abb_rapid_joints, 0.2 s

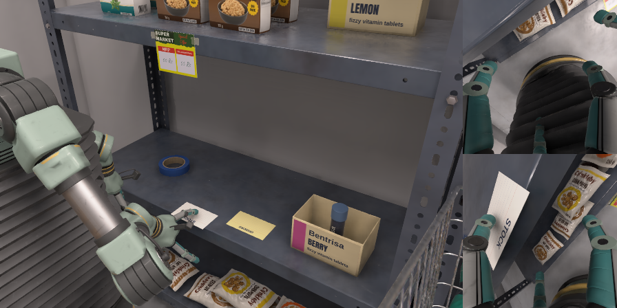R joints 0 44 -53 114 2 -69 -89, 384 -241 399, 69 -1 -72, -72 0 -69, 142, tips 0 -84 146, 71 41 147, -71 41 147. L joints 50 12 -94 106 84 -109 -139, 313 -16 442, 0 0 -100, 0 -100 0, 142, tips 0 82 147, 71 -41 147, -71 -41 147. Torso joints 110. Camera -273 -903 1207, 71 51 -49, 58 -82 -2
T_ROB_R: MoveAbsJ [0.1,43.7,-52.8,114.3,1.7,-68.9,-88.5], vmax, fine, tool0;
T_ROB_R: g_MoveTo 142.1;
T_ROB_R: Set_thumb [0.0,-83.9,145.8];
T_ROB_R: Set_index [70.8,40.8,146.7];
T_ROB_R: Set_middle [-70.8,40.8,146.7];
T_ROB_L: MoveAbsJ [50.4,12.0,-94.5,106.4,84.3,-108.9,-138.8], vmax, fine, tool0;
T_ROB_L: g_MoveTo 142.1;
T_ROB_L: Set_thumb [0.0,82.0,146.6];
T_ROB_L: Set_index [71.1,-41.0,146.5];
T_ROB_L: Set_middle [-71.1,-41.0,146.5];
Set_torso [110.3];

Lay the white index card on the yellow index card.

T_ROB_R: MoveAbsJ [-5.4,42.7,-52.2,112.4,-14.8,-63.1,-82.5], vmax, fine, tool0;
T_ROB_R: Set_thumb [0.0,-79.9,147.3];
T_ROB_R: Set_index [69.3,39.8,146.7];
T_ROB_R: Set_middle [-69.2,39.8,146.7];
